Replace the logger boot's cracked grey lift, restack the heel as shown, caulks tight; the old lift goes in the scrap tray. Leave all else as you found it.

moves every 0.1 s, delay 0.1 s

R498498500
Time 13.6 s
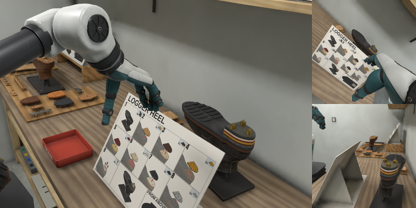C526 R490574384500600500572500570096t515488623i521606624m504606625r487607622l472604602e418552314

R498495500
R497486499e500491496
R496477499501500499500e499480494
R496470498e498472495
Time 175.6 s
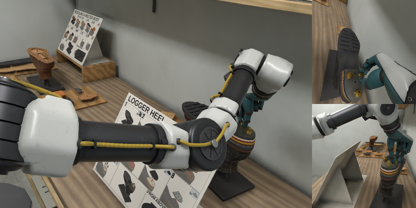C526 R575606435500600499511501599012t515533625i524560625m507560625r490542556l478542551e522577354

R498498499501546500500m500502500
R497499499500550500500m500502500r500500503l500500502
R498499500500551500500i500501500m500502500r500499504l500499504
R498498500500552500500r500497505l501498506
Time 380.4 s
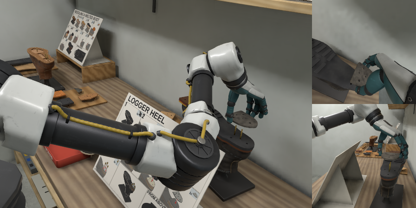C526 R570600433501600501587499549066t513506625i522588626m504588626r487607622l472604602e517577350

R497494501
hold
R499498499
hold
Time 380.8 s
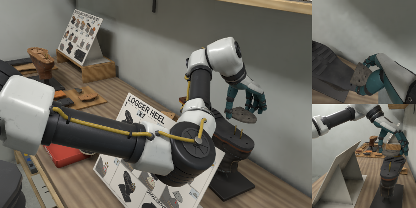C526 R569598434501600501587499549066t513506625i522588626m504588626r487607622l472604602e516578352

hold
B501502500
B505508501
B510516502
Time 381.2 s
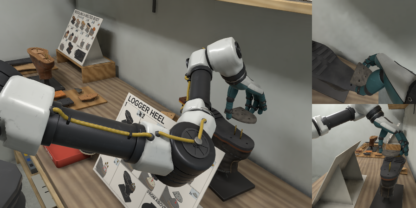C526 R569598435501600501587499549066t513506625i522588626m504588626r487607622l472604602e516578352

B515525503
B519534504
B523542505
B527548505
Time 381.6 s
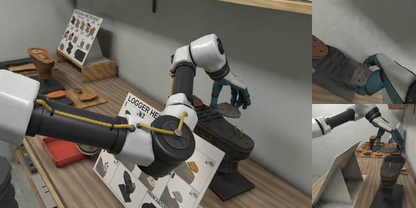C526 R557598444501600501587499549066t513506625i522588626m504588626r487607622l472604602e507578359

B530553506
B533557506
B534560507
B535562507
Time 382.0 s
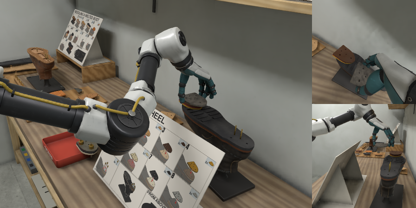C526 R534598461501600501586499551066t513506625i522588626m504588626r487607622l472604602e486578375

B535562507
B534560506
B532557506
B530553506
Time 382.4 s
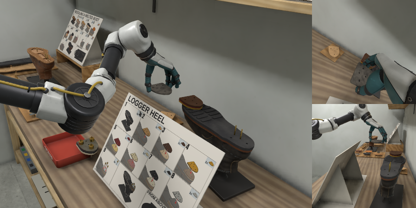C526 R506598481501600501585499553066t513506625i522588626m504588626r487607622l472604602e460578393

B528549506
B524542505
B520535504
B516527503
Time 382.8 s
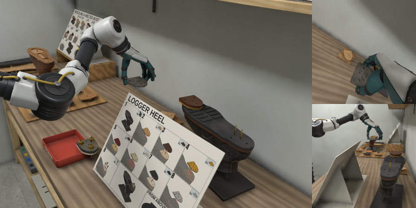C526 R485598495501600501584499554066t513506625i522588626m504588626r487607622l472604602e439578408

B511519502
B506510501
hold
hold
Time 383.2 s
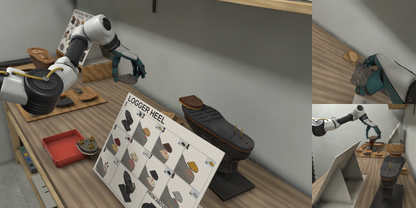C526 R478598500501600501584499554066t513506625i522588626m504588626r487607622l472604602e431578414

hold
hold
hold
hold
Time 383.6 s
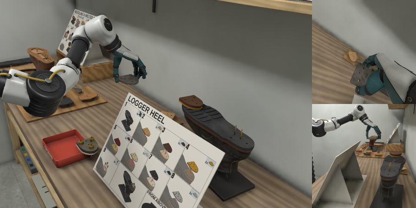C526 R479598499501600501584499554066t513506625i522588626m504588626r487607622l472604602e431578414

hold
hold
hold
hold
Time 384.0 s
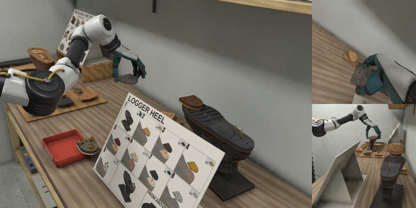C526 R478598500501600501584499554066t513506625i522588626m504588626r487607622l472604602e431578414

R493500498
R485504497
R473509495
R464514494
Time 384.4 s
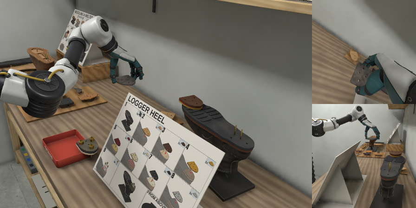C526 R475600499501600501584499554066t513506625i522588626m504588626r487607622l472604602e432578412

R457518493
R453520492
R452520492
R452520492
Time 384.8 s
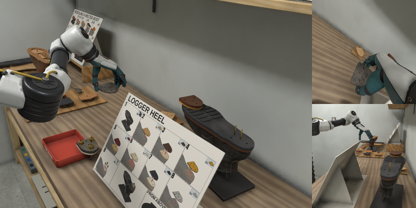C526 R457608496502600501584498554066t513506625i522588626m504588626r487607622l472604602e434576402

R455520492
R459520492
R463522490500500500500
R467524488
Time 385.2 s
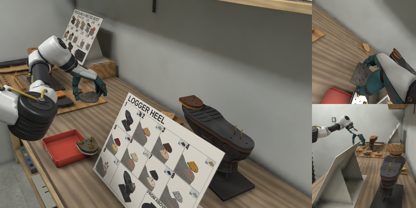C526 R440616492501600501584498554066t513506625i522588626m504588626r487607622l472604602e428588400

R471526485
R472526484
R472526484
R471526485
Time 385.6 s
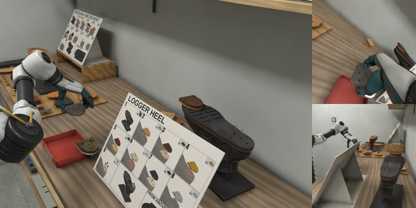C526 R428627486502600502584498554066t513506625i522588626m504588626r487607622l472604602e419602396

R472526485
R475523486
R481517489
R487510494
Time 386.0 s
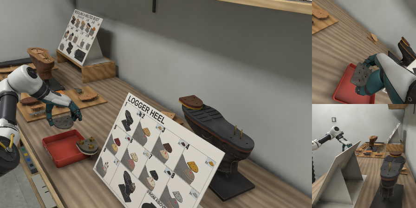C526 R418638480502600501584498554066t513506625i522588626m504588626r488607622l472604602e404615390

R493505497
hold
hold
hold
hold
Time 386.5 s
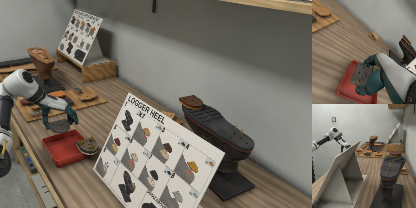C526 R416640479501600501584498554066t513506625i522588626m504588626r488607622l472604602e398618388

hold
R499499501
hold
hold
R499499501
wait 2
R498505499
R498512498499499500500
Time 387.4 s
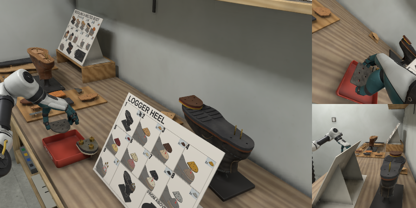C526 R416640479501600501584498554066t513506625i522588626m504588626r488607622l472604602e398618389

R498521497
R498527497500499499500
R498529498500499499500
R498527499
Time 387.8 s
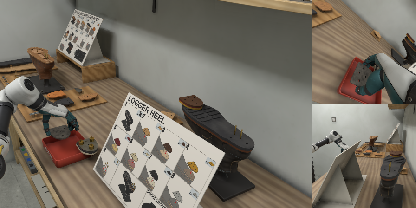C526 R416648478502600501583498555066t513506625i522588626m504588626r488607622l472604602e394620386

R499524500
R500520500
R500514500
R499507500
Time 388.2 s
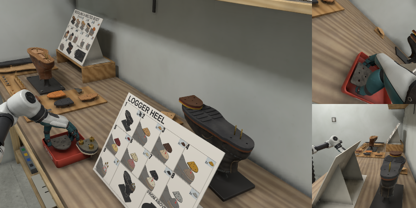C526 R416659478502600500583498556066t513506625i522588626m504588626r488607622l472604602e389622384

R499502500
hold
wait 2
Rt501508500i500496500m500496500
Rt500503500i500499500m500499500
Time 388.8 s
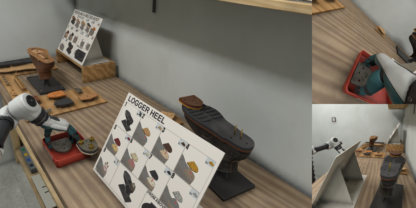C526 R416661478502600500583498556066t513506625i522588626m504588626r487607622l472604602e389622384

Rt500499500i500501500m500501500
Rt500497500i500503500m500503500
Rt500497500i500503500m500503500
Rr500499500l500499500
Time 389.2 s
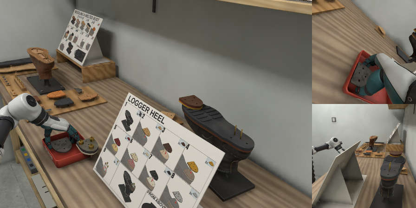C526 R416661478502600500583498556070t513505625i522590626m504590626r488607622l472604602e389622384

Rt500498500i500499500r500496500l500497502
R498494500i500499500r500493500l500495503
R498488500r500492500
R498478500r500492500l500494503
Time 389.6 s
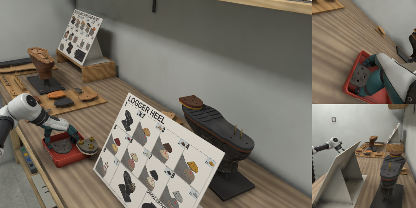C526 R416660478502600500583498556073t513503625i522590626m504592626r488603622l472602604e389622384

R498470500t501499500i500501500m500502500
R499464501t501498500i499502500
R503461502500501500500t502498500i499503500
R513460507500504500500
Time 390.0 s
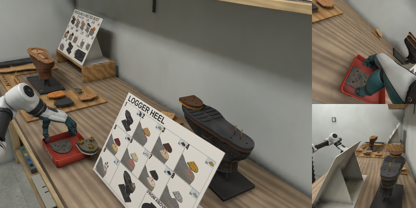C526 R415650477502600501583498556075t513502625i522591626m504593626r488595622l472596607e393620385

R525458513500507501500
R535459520499510501500
R543458524499512501500
R543459525500513500500
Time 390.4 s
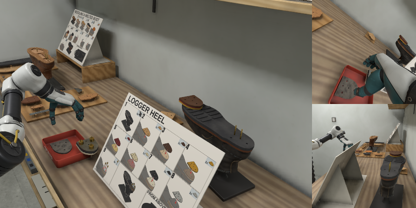C526 R425634482501600500588499548078t515500625i521593626m504594626r488595622l472596607e409611393

R543457524500513500500
R542460521500512500500
R545462518500512500500
R548467513500512500500
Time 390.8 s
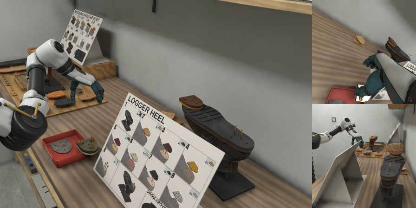C526 R443618492500600500595500532078t515500625i521593626m504594626r488595622l472596607e418601409

R551472509500511500500
R553476504501511499500
R554479501501511499500
R554480499500511498500
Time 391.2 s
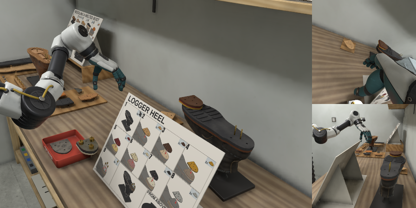C526 R464606496499600500599501516078t515500625i521593626m504594626r488595622l472596607e420592421

R553480499500510498500
R550481498500510499500
R546482498500509499500
R534487498500507498500
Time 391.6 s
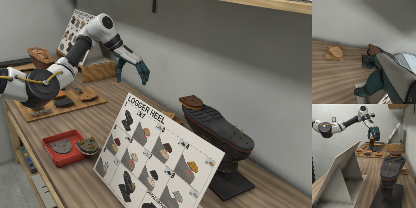C526 R486598496499600500600501501078t515500625i521593626m504594626r488595622l472596607e420582434

R522491498500505498500
R510495498
hold
hold
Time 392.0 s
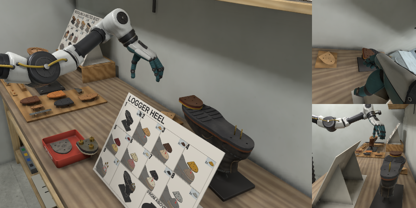C526 R497595496499600500600501493078t515500625i521593626m504594626r488595622l472596607e418573443

hold
hold
hold
R498498497
hold
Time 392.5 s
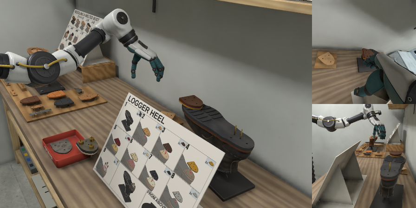C526 R497595496500600500600500493078t515500625i521593626m504594626r488595622l472596607e418573442

hold
hold
hold
B504499499
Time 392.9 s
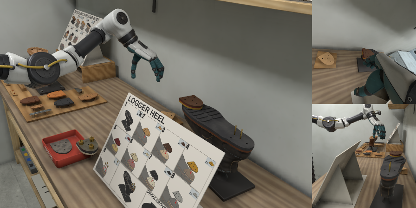C526 R497595496500600500600500493078t515500625i521593626m504594626r488595622l472596607e419573442

B511497497
B520495495
R500500502 B528493494
B536492492
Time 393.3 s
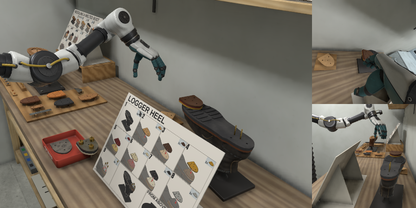C526 R500594498500600501600500492078t515500625i521593626m504594626r488595622l472596607e420573445

B541490490
R498498501 B545489489
B546489489
B546489489
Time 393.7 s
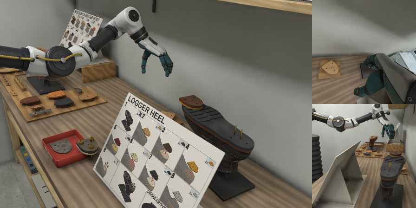C526 R507595511500600500599500489078t515500625i521593626m504594626r488595622l472596607e426573459

B544489490
B540490491
B534492492
B529493493
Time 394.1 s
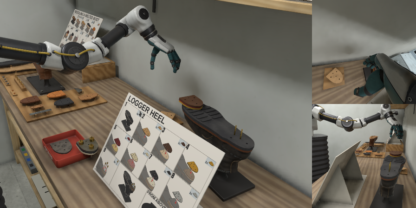C526 R515595524500600500599500486078t515500625i521593626m504594626r488595622l472596607e433573474

B520495495
B512497497
hold
hold
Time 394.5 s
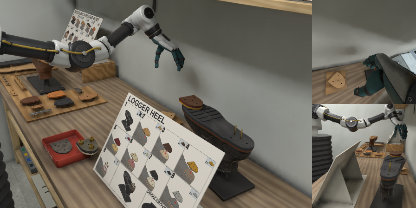C526 R519595529500600500599500485078t515500625i521593626m504594626r488595622l472596607e437574480

hold
hold
hold
hold
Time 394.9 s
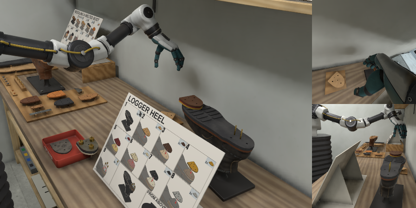C526 R519595528500600500599500485078t515500625i521593626m504594626r488595622l472596607e436573481

hold
hold
hold
R498499498
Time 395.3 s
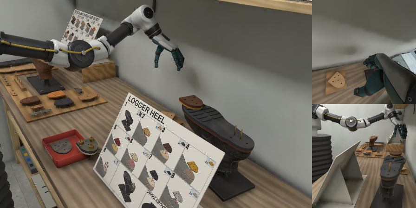C526 R519595528500600500599500485078t515500625i521593626m504594626r488595622l472596607e436573481

R498503499e500503501
R498510499e500510501
R498516499e501518501
R498520499e502522501
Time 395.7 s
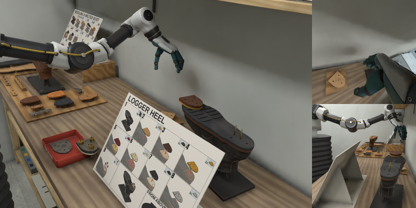C526 R519598528500600500599500485078t515500625i521593626m504594626r488595622l472596607e436575481

R498524499e502525500
R498525499500500500500e502525499
R498522498e502524500
R499520498e502523500
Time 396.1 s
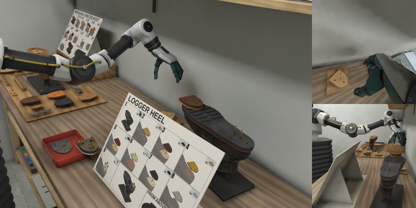C526 R519609528500600500599500485078t515500625i521593626m504594626r488595622l472596607e437586480

R499520498e502523500
R498518499e502522500
R498518499e503522500
R499518498e503522500
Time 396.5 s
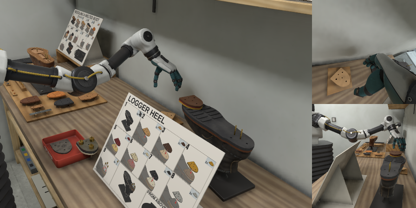C526 R519618528500600500599500485078t515500625i521593626m504594626r488595622l472596607e438596480

R498520498e503523500
R498520499e503523500
R498519499e503523500
R499519498e504523500
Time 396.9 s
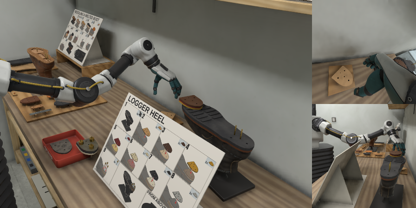C526 R519627528500600500599500485078t515500625i521593626m504594626r488595622l472596607e439606479

R499519498e504523499
R498519498e504523499
R498518499500500500500e504523499
R498518498e505523498
